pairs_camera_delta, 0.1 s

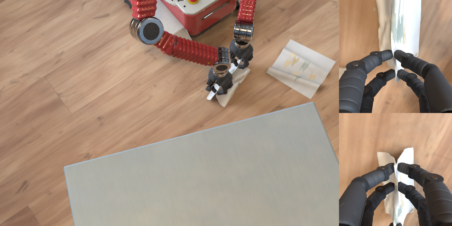R 207 -101 2332, 6 42 90, -81 -51 29, 0, tips 18 -6 148, 18 10 148, -18 7 148, -18 -8 148. L 297 -217 2381, 6 42 91, -81 -51 29, 0, tips 18 4 148, 18 -11 147, -18 -6 147, -18 10 148. Camera 2164, -6 -42 -91

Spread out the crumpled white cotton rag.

R: position x=+9 y=-5 z=-28 rotation rx=+0.2 ry=-0.1 rz=+0.0 thumb thumb_x=+0 thumb_y=+13 thumb_z=-6 index index_x=+0 index_y=-17 index_z=-8 middle middle_x=+0 middle_y=-18 middle_z=-9 ring ring_x=+0 ring_y=+17 ring_z=-8 | L: position x=+9 y=-4 z=-28 rotation rx=+0.2 ry=-0.1 rz=+0.0 thumb thumb_x=+0 thumb_y=-12 thumb_z=-6 index index_x=+0 index_y=+16 index_z=-7 middle middle_x=+0 middle_y=+15 middle_z=-7 ring ring_x=+0 ring_y=-16 ring_z=-7
